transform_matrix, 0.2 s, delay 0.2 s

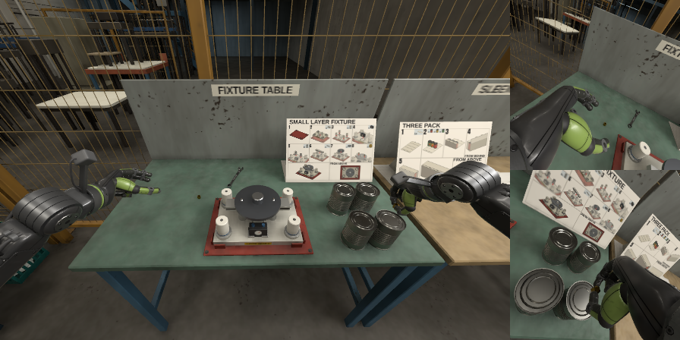R 491 -428 156, 1 -1 -100, 97 -24 1, 2, tips 18 34 106, 18 58 108, 6 45 63, -10 43 56, -22 42 51. L 517 303 233, 54 -61 -57, -74 -67 1, 63, tips 15 -8 124, 24 -86 126, 6 -86 125, -10 -40 66, -21 -39 59. Base. Camera 109 0 584, 80 0 -60, 0 -100 0
right matrix: 0.240 0.971 0.006 0.491 0.971 -0.240 -0.011 -0.428 -0.009 0.009 -1.000 0.156; gripper: 0.002; thumb: 0.018 0.034 0.106; index: 0.018 0.058 0.108; middle: 0.006 0.045 0.063; ring: -0.010 0.043 0.056; little: -0.022 0.042 0.051
left matrix: 0.387 -0.744 0.545 0.517 -0.424 -0.668 -0.611 0.303 0.819 0.006 -0.574 0.233; gripper: 0.063; thumb: 0.015 -0.008 0.124; index: 0.024 -0.086 0.126; middle: 0.006 -0.086 0.125; ring: -0.010 -0.040 0.066; little: -0.021 -0.039 0.059
base: 0.000 0.000 0.000

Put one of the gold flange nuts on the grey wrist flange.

right matrix: 0.240 0.971 0.007 0.490 0.971 -0.240 -0.008 -0.430 -0.006 0.008 -1.000 0.155; gripper: 0.000; thumb: 0.019 0.037 0.103; index: 0.019 0.051 0.105; middle: 0.007 0.045 0.063; ring: -0.010 0.044 0.056; little: -0.022 0.042 0.050
left matrix: 0.387 -0.744 0.545 0.516 -0.426 -0.668 -0.610 0.300 0.818 0.003 -0.575 0.234; gripper: 0.064; middle: 0.006 -0.085 0.125
base: 0.003 0.015 0.000
